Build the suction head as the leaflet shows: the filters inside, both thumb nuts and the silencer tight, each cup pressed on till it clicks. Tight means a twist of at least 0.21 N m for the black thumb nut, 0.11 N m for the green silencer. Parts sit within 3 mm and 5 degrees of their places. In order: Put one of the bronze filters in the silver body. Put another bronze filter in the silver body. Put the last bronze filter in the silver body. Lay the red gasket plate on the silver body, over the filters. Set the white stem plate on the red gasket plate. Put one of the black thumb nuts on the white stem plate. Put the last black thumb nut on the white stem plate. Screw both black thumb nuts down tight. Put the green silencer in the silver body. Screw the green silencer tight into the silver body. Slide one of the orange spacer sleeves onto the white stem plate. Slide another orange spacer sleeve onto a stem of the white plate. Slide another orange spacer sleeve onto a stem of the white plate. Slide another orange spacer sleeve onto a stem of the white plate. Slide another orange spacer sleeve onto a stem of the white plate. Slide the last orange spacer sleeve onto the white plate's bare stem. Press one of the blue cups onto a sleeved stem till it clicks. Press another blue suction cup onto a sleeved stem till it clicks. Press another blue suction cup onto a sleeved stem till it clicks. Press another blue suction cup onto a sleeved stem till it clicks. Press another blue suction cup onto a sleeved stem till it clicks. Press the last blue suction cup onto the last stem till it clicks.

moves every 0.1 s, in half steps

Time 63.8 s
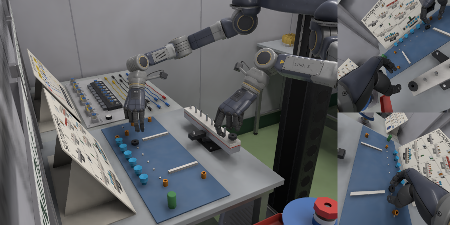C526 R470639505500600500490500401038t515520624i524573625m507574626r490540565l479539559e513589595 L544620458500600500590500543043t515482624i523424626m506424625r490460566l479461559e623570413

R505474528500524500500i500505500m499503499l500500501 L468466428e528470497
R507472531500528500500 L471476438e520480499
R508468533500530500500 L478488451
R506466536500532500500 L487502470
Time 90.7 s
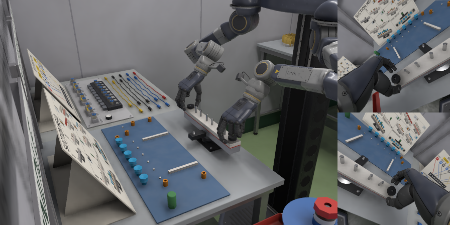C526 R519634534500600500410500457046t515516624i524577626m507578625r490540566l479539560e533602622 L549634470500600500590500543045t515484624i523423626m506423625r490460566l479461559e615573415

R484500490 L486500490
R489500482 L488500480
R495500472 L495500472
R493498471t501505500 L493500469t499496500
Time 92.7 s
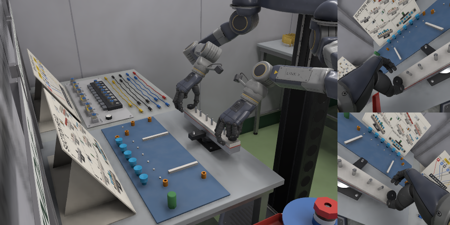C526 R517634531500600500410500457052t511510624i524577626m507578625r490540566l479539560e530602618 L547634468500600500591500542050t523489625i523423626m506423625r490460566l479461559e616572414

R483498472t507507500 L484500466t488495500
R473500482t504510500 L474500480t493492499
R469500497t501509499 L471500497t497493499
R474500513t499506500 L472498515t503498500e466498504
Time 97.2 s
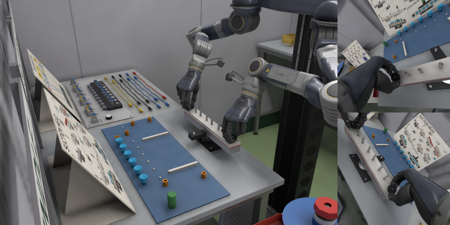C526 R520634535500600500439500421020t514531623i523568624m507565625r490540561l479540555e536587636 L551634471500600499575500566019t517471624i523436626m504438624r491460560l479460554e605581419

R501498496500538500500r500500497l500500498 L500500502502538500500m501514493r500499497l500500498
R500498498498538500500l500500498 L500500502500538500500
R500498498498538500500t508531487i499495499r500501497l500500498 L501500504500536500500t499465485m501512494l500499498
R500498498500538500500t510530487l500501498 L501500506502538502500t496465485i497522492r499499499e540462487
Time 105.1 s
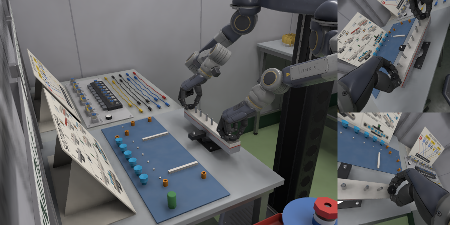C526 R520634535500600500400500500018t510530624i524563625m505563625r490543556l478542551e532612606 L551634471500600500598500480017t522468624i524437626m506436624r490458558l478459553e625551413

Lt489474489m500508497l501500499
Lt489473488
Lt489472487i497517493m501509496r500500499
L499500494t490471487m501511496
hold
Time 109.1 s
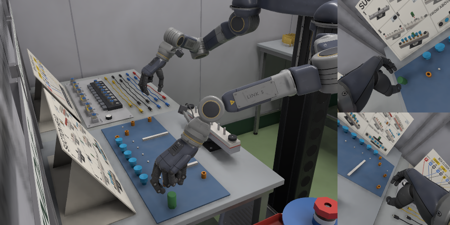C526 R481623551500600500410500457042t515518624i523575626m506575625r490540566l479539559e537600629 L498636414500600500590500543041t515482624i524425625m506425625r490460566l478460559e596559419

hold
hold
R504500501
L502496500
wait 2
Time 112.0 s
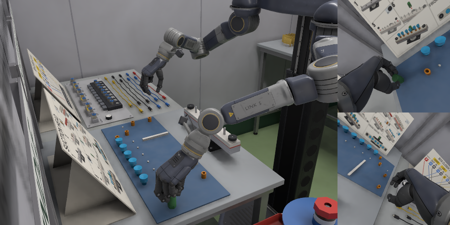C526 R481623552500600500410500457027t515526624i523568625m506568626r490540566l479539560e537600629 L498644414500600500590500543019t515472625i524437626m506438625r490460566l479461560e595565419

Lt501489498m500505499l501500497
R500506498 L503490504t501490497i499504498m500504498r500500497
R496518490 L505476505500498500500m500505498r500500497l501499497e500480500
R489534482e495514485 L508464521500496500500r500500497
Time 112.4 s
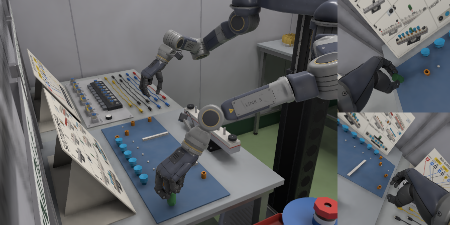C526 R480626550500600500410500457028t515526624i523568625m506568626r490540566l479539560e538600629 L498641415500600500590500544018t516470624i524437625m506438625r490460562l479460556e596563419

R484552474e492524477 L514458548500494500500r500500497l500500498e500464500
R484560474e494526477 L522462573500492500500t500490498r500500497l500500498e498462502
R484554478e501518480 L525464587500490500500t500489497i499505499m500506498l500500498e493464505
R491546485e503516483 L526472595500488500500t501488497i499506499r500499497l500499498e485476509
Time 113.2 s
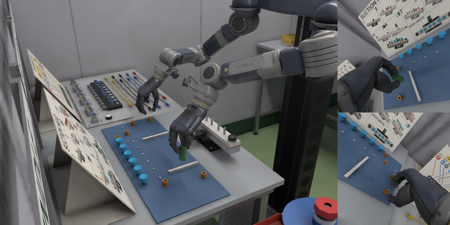C526 R476642544500600500410500457028t515526624i523568625m506568626r490540566l479539560e538607623 L508629453500600499580501560017t516470624i523437625m506438625r490459557l478459551e590551422

L527486599502484500500e450496531
L527490599500486498500r500498499e444500538
L527492599500486498500e439506545
L529492599500486500500e440506551
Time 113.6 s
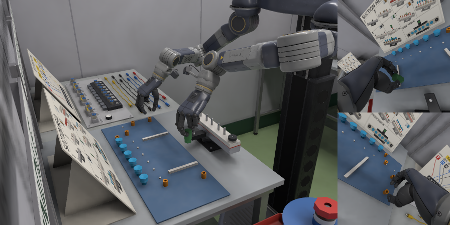C526 R476642544500600500410500457028t515526624i523568625m506568626r490540566l479539560e538607623 L514627475500600500573500569017t516470624i523437625m506438625r490457556l478458551e578551430

R502500500 L528496597500486500500e440510555
L525500587500488500500e446516554
L520504572500490498500e455516548
L517510552500494498500e468514538
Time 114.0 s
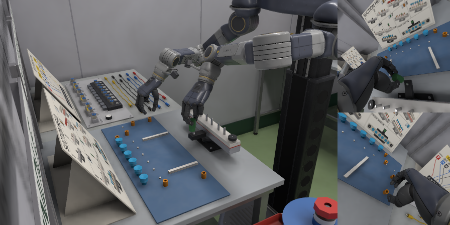C526 R476642544500600500410500457028t515526624i523568625m506568626r490540566l479539560e538607623 L518627492500600499567500574017t516470624i523437625m506438625r490457556l478458551e566554442

L512514533502496500500e482512523
L509512515
L505504505
L502498500500500500500
L502498500
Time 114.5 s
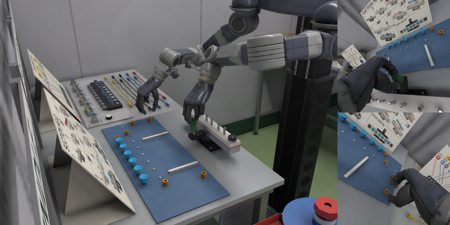C526 R476642544500600500410500457028t515526624i523568625m506568626r490540566l479539560e538607623 L520629495500600500566500575017t516470624i523437625m506438625r490457556l478458551e564555446

hold
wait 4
L504500497
hold
hold
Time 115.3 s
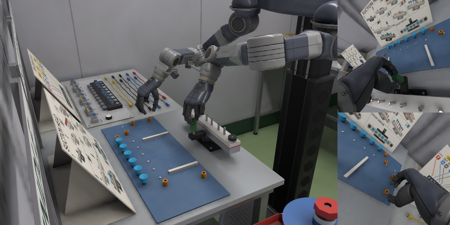C526 R476642544500600500410500457028t515526624i523568625m506568626r490540566l479539560e538607623 L520630495500600500566500575017t516470624i523437625m506438625r490457556l478458551e564555446

hold
R502510500e508496497 L503502495
R504524499e513502494 L505504493
R504534497e513510494 L505506495
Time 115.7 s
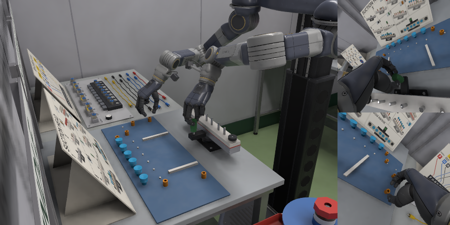C526 R476646544500600500410500457028t515526624i523568625m506568626r490540566l479539560e539607622 L520630495500600500566500575017t516470624i523437625m506438625r490457556l478458551e564555446

R504534497e509514494 L504508497
R502526500 L502506500
R502516500 L502506500
R502508500
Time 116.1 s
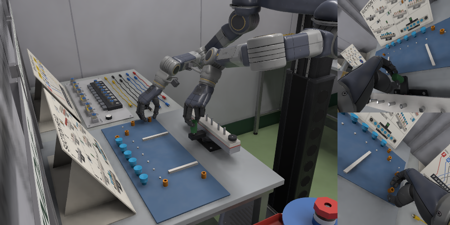C526 R476651544500600500410500457028t515526624i523568625m506568626r490540566l479539560e541609622 L520631495500600500566500575017t515470624i523437625m506438625r490457556l478458551e564556446

R502502500
hold
hold
L504500499
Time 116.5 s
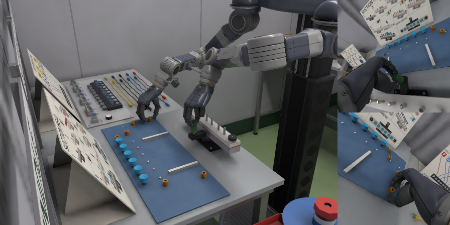C526 R476651544500600500410500457028t515526624i523568625m506568626r490540566l479539560e541610622 L520631495500600500566500575017t515470624i523437625m506438625r490457556l478458551e564556446

L504494499
L502494502
L503496504
L502502502
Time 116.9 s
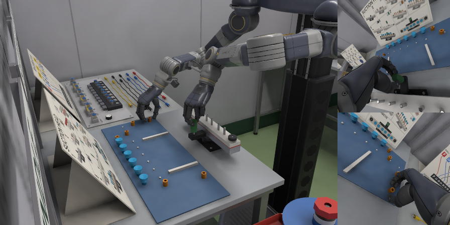C526 R476651544500600500410500457028t515526624i523568625m506568626r490540566l479539560e541610622 L520631495500600500566500575017t516470624i523437625m506438625r490457556l478458551e564555446

L504504499
L504506499
L502506500
hold
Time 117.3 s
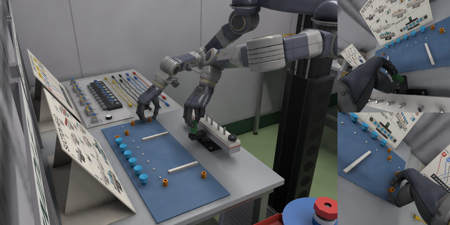C526 R476651544500600500410500457028t515526624i523568625m506568626r490540566l479539560e541610622 L520632495500600500566500575017t516470624i523437625m506438625r490457556l478458551e563556446

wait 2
Rt500504500i500497500m500494499 L504500499
L504502499
Ri500496501m500495500 L502504500
Rt500503500i500496500m500496500 L502502500500508500500
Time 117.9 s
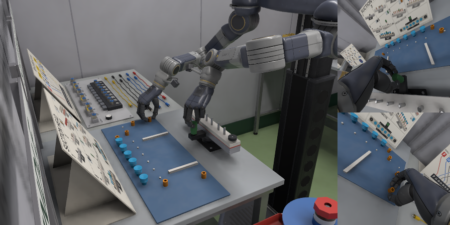C526 R476651544500600500410500457020t516529624i523566625m506563625r490540566l479539560e541610622 L520633495500600500566500575017t516470624i523437625m506438625r490457556l478458551e563557446

Rt499503500i500495500m500496500 L504500499500546500500e522478472
Ri500494500m500495500 L502502498500586500500
Rt500503500m500495500 L504500497500604500500e564466432
Rt500503500i500495500m500495500 L504500499500600502500e565464440
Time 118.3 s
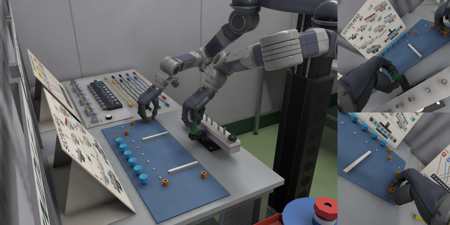C526 R476651544500600500410500457011t515532624i524559626m506557625r490540566l479539560e542610622 L520633495500600499595500531017t516470624i523437625m506438625r490457556l478458551e572551436

Rt500504500i500494500m500495500 L504500499502562502500
Rt500499500i500497500m500499500 L504500499502522500500
Rt501506498i499498498m500498498r500500499l500500499
Rt501512496i499496497m500496497r500500497l501500497
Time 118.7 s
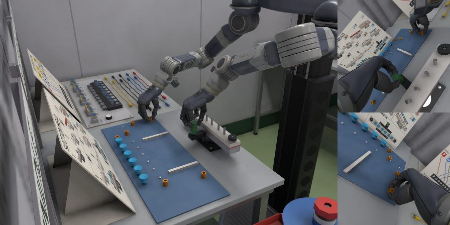C526 R476651544500600500410500457009t515532624i524556626m506555625r490540566l479539560e541610622 L520633495500600500600500503017t517470624i523437625m506438625r490457556l478458551e578548431

Rt501514496m500495497
Rt501509498i499496499m500496499r500500497l501500497
Rm499496498r500500497l501500497 Lt499490497i500505498m500505498
Rt500508498r500500497 Lt500497499i500502499m500502499
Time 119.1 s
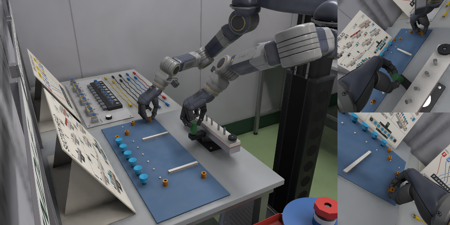C526 R476651544500600500410500457007t516534624i524558625m507555625r490540562l479539556e541610622 L520633495500600500600500504017t517470624i524437625m506438625r490457556l478458551e578548431

Rr500500497l500500498 Lt500501500i500499500m500499500
Ri499495498r500500497l500500498 Lt500502500i499498500m500498500
Lt500503500i499497500m500497500
Rr500501498l500501498 Lt500504500i500496500m500496500
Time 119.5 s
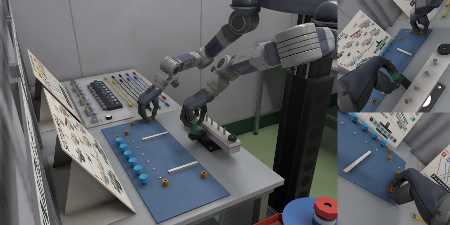C526 R476651544500600500410500457007t515534624i523557625m506555625r490540559l479539553e541610622 L520633495500600500600500504022t517472624i523434625m507436625r490457556l478458551e578548431

Lt499509500i500490500m500488500r500502504l501502502
Li500492500l500502505
Rr499501499l500501499 Lt499506500m500493500r500502507l501502505
Lr500500504l500501502
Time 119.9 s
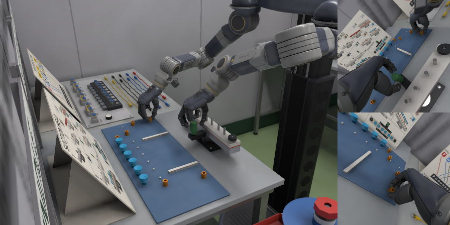C526 R476651544500600500410500457007t515534624i523557625m506555625r490541557l479540552e541610622 L520633495500600500600500504041t516481624i523425625m507424625r490459560l478461555e578548431

L502498500500492500500r500500504l500500502
Rm500497499r500501499l500501499 L502498500500454500500r500500502l500500502
L502500500500422500500r500500502e447534547
L498498500498442500500r500500502l501500502
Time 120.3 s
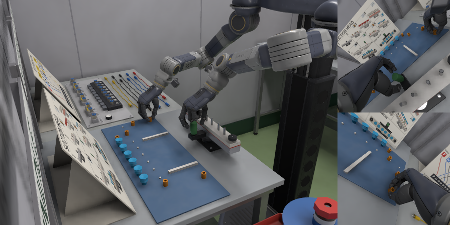C526 R476651544500600500410500457007t515534624i523557625m506555625r490542556l478542551e541610622 L520633495500600500594499534042t515482624i523425625m507424625r490459564l478461558e572552436

L496496499498478500500
Lr500501501
Ll500500501
hold
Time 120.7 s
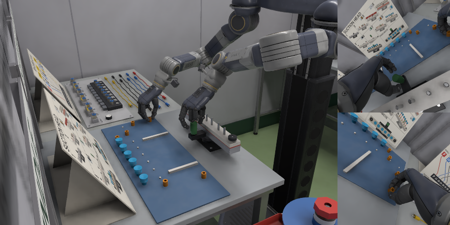C526 R476651544500600500410500457007t515534624i523557625m506555625r490542556l478542551e541610622 L519633495500600500590500543042t515482624i523425625m507424625r490460566l479461559e570552438

hold
L489500496
L478500490
L485500482
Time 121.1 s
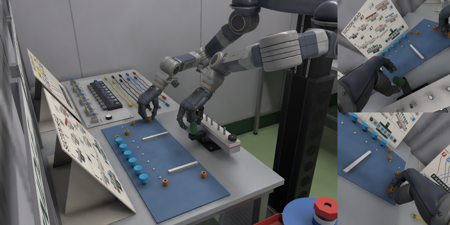C526 R476651544500600500410500457007t515534624i523557625m506555625r490542556l478542551e541610622 L517633494501600500590500543044t515484624i523425625m507424625r490460566l479461560e570553438

Rt499509497m500496498r500501499 L494500475t500498500
L492500475t499494500e509494492
L486500478t498492500e505494495
L482498487t499489499e500498500
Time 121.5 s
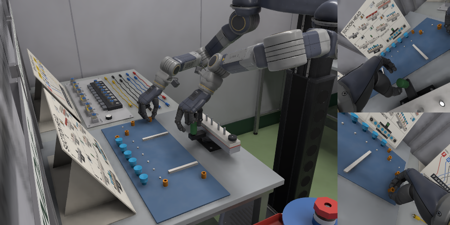C526 R476651544500600500410500457007t514534624i523557625m506555625r490543555l478542551e541610622 L515633490501600500590499543050t513490625i523425625m507424625r490460566l479461560e572552436

L479498495t501487499e496502503
L481498507t504487499e490504512
L483498517t507490499e486504514
L490498524t508494500
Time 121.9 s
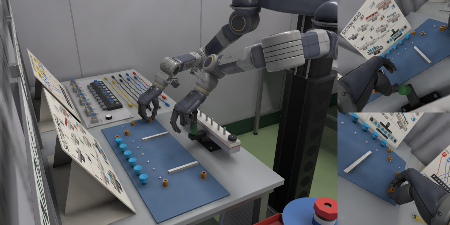C526 R476651543500600500410500457007t514534624i523557625m506555625r490543555l478542551e541610622 L511633489501600499590500543036t510475623i523425625m507424625r490460566l479461560e571552437

L498498527t509500501
L510500523t506504501
L515502518t504507501
L520502511t501509502
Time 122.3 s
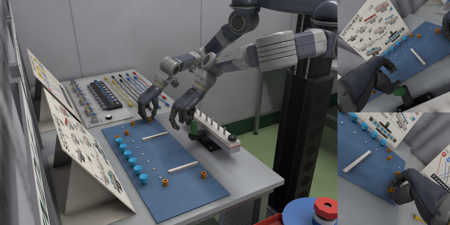C526 R476651544500600500410500457007t514534624i523557625m506555625r490543555l478542551e541610622 L511633494500600500590500543032t520472623i523425625m507424625r490460566l479461560e568553440

L525500502t499511502
L525500492t496512502
L522502484t493511501
L514502477t491509500e512492488
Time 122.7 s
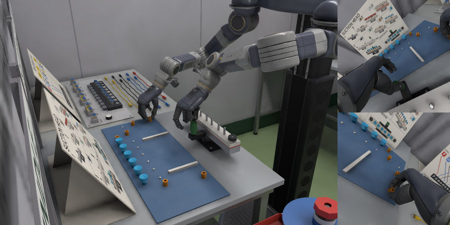C526 R476651544500600500410500457007t514534624i523557625m506555625r490543555l478542551e542610622 L515633494500600500590500543043t524483625i523425625m507424625r490460566l479461560e569553438

L508500472t490505500
L500500474t489499499
L492500477t490494499
L486498486t494491499
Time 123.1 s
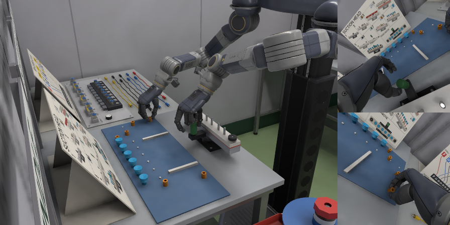C526 R476651544500600500410500457007t514534624i523557625m506555625r490543555l478542551e541610622 L515633490501600500590500543051t511491624i523425625m507424625r490460566l479461560e572552436

L483498497t498490499
L485498509t502492500
L486498514t505493500
L491500520t508494501
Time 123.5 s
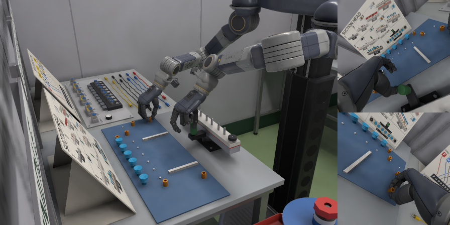C526 R476651544500600500410500457007t514534624i523557625m506555625r490543555l478542551e541610622 L511633490500600499590500543041t505481623i523425625m507424625r490460566l479461560e571553437

Rt501509497 L498500525t510497501
L509500527t511501501
L516502524t511506502e490498512
L523502516t509511502
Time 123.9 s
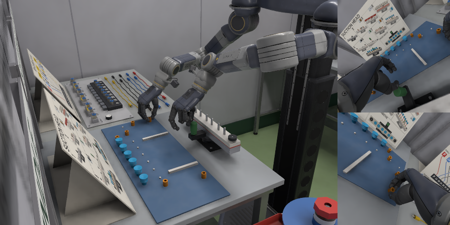C526 R476651544500600500410500457007t515534624i523557625m506555625r490543555l478542551e541610622 L511633494500600500590500543030t515470623i523425625m507424625r490460566l479461560e568553440

L528504508t505514502
L525504494t501515502
L522502484t496513501
L515500479t495509500
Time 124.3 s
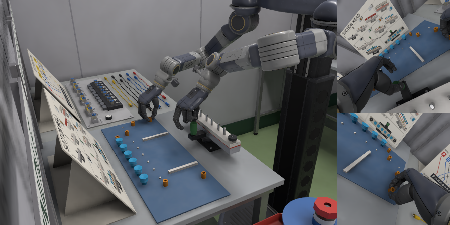C526 R476651544500600500410500457007t515534624i523557625m506555625r490543555l478542551e542610622 L515633494500600500590500543044t524483625i523425625m507424625r490460566l479461560e569553439

L508502476t493506500
L500500476t492501500
L494500477t491495500
L487500484t491490500
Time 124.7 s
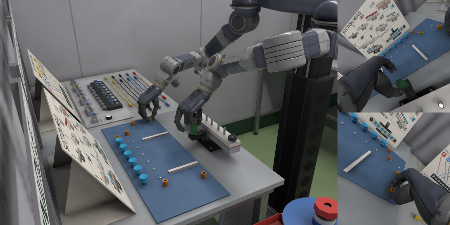C526 R476651544500600500410500457007t515534624i523557625m506555625r490543555l478542551e541610622 L515633490501600500590499543056t518495625i523425625m507424625r490460566l479461560e572553436

L482500491t493486500e495496507
L480498503t497484499
L482498511t503484499
L489498520t507486500
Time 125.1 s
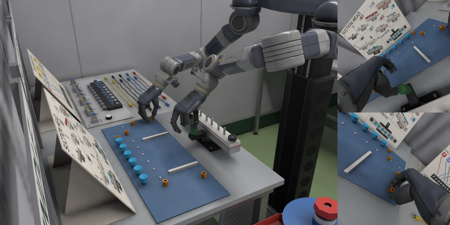C526 R476651543500600500410500457007t515534624i523557625m506555625r490543555l478542551e541610622 L511634490501600499590500543044t504483623i523425625m507424625r490460566l479461560e571552437

L496498525t511491500
L507500527t511497501
L516500522t511504501
L523502514t507508502
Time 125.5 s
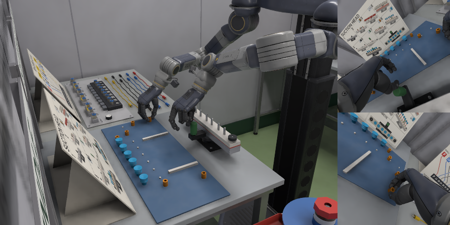C526 R476651544500600500410500457007t515534624i523557625m506555625r490543555l478542551e541610622 L511633494500600499590500543029t516469622i523425625m507424625r490460566l479461560e568553440

L525502504t504512502
L525502494t500514502
L526502487t496516502
L534502494t493515502e505496495
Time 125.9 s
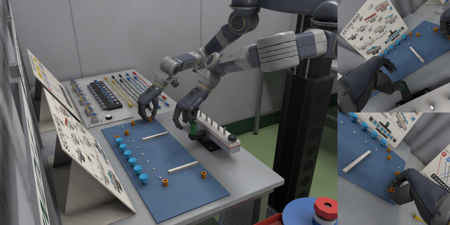C526 R476651544500600500410500457007t515534624i523557625m506555625r490543555l478542551e541610622 L514633494500600500590500543037t526477624i523425625m507424625r490460566l479461560e569553438

L539502504t492513501e500492500
L525500506t491505500e498498502
L511500502t496497499
Lt498494499
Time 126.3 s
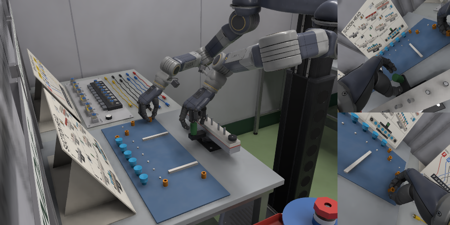C526 R476651544500600500410500457007t515534624i523557625m506555625r490543555l478542551e541610622 L520633495500600500590500543048t515488625i523425625m507424625r490460566l479461560e570553438

Lt500494500
hold
hold
L487498494
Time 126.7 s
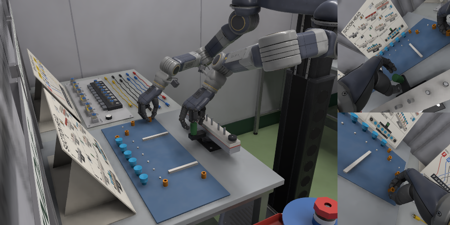C526 R476651544500600500410500457007t515534624i523557625m506555625r490543555l478542551e541610622 L520633495500600500590500543042t515482625i523425625m507424625r490460566l479461560e570553438

L474500488
L481500483
L494500477
L493500473t499493499
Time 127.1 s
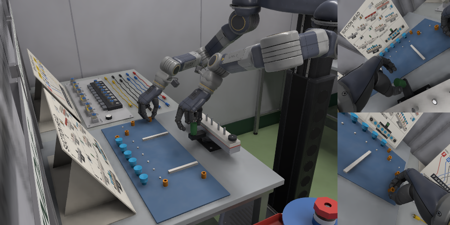C526 R476651544500600500410500457007t515534624i523557625m506555625r490543555l478542551e541610622 L516633492501600500590499543049t516489625i523425625m507424625r490460566l479461560e571553437

L488500476t498490499e509494490
L479500483t499488499e500494500
L475498494t501486499
L477498506t505486499
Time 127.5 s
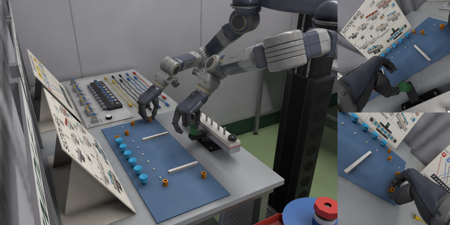C526 R476651543500600500410500457007t515534624i523557625m506555625r490543555l478542551e541610622 L513634489501600499590499543045t509485624i523425625m507424625r490460566l479461560e571552436

L483498519t507489499
L492500526t507495500
L500500526t505500500
L508498521t503504501
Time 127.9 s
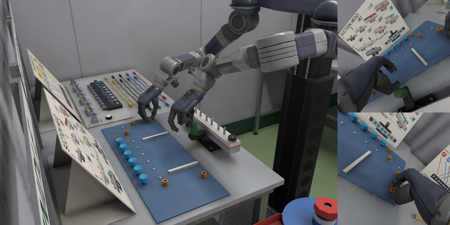C526 R476651544500600500410500457007t515534624i523557625m506555625r490543555l478542551e542610622 L510634493501600500590500543033t517473623i523425625m507424625r490460566l479461560e568554439

L515498516t502505501
L520500509t499507501
L523500502t497507501e503494495
L523500492t496507501e507492493
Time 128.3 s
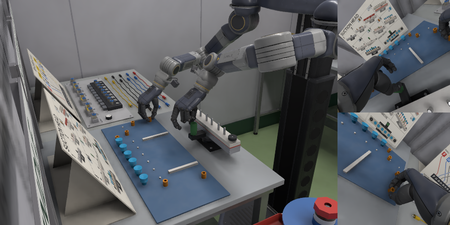C526 R476651544500600500410500457007t515534624i523557625m506555625r490543555l478542551e542610622 L513634496500600500590500543038t519478624i523425625m507424625r490460566l479461560e568553440

L524500486t495507501
L529500491t493506500
L533498501t492504500
L521498505t495500500
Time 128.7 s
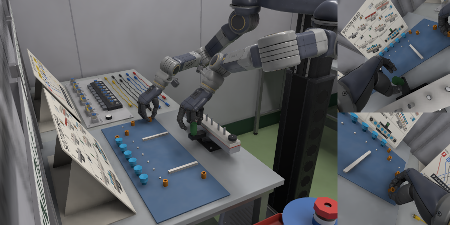C526 R476651544500600500410500457007t515534624i523557625m506555625r490543555l478542551e542610622 L518634495500600500590500543045t514485625i523425625m507424625r490460566l479461560e569553439

L509498503t500498500
Lt502497500
hold
hold
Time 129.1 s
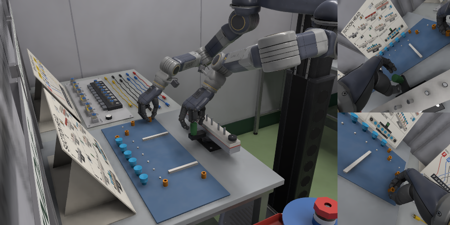C526 R476651544500600500410500457007t515534624i523557625m506555625r490543555l478542551e542610622 L519634495500600500590500543043t515482625i523425625m507424625r490460566l479461560e569553438

hold
Lt500495500i501504501m500504501
hold
Lt500495500i500504500m500505500
Lt500495500i500506500m500506500
